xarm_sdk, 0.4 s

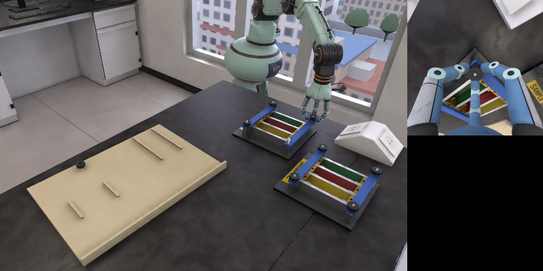R 528 -439 82, 0 0 -100, 31 -95 0, 25, tips 0 -20 147, 18 10 147, -18 11 146. Base. Camera 909 -1506 733, -55 61 -58, 74 67 0
arm.set_servo_cartesian([528.1, -439.4, 82.2, -180.0, 0.1, 18.3])
arm.set_gripper_position(149)
arm.move_thumb(0.0, -20.3, 146.5)
arm.move_index(17.5, 10.2, 146.5)
arm.move_middle(-18.0, 10.7, 146.2)
base.move(0.0, 0.0, 0.0)

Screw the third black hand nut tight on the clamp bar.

arm.set_servo_cartesian([527.6, -439.1, 82.1, -180.2, -0.4, -33.1])
arm.set_gripper_position(62)
arm.move_thumb(0.0, -9.0, 141.8)
arm.move_index(2.8, 3.6, 139.5)
arm.move_middle(-5.7, 0.9, 139.2)
